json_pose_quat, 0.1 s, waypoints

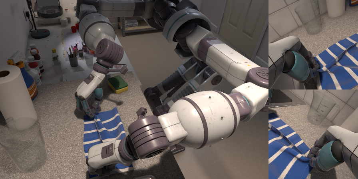R 624 448 182, -1 11 -99, 94 34 3, 0, tips 20 52 152, 32 67 155, 6 61 151. L 615 712 183, -5 -20 -98, -99 17 1, 0, tips 21 -51 152, 32 -66 156, 6 -57 151. Camera 650 1127 832, -22 -75 -63, -96 28 1
{"right": {"position": [0.624, 0.448, 0.182], "rotation": [0.033, -0.575, -0.816, -0.041], "gripper": 0.000, "thumb": [0.020, 0.052, 0.152], "index": [0.032, 0.067, 0.155], "middle": [0.006, 0.061, 0.151]}, "left": {"position": [0.615, 0.712, 0.183], "rotation": [0.082, 0.641, -0.761, 0.060], "gripper": 0.000, "thumb": [0.021, -0.051, 0.152], "index": [0.032, -0.066, 0.156], "middle": [0.006, -0.057, 0.151]}}

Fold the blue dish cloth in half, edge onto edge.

{"right": {"position": [0.626, 0.449, 0.180], "rotation": [0.036, -0.572, -0.818, -0.043], "gripper": 0.044, "thumb": [0.021, 0.022, 0.154], "index": [0.031, 0.094, 0.154], "middle": [0.005, 0.091, 0.155]}, "left": {"position": [0.618, 0.712, 0.181], "rotation": [0.084, 0.640, -0.761, 0.062], "gripper": 0.042, "thumb": [0.022, -0.024, 0.154], "index": [0.030, -0.094, 0.155], "middle": [0.005, -0.093, 0.155]}}
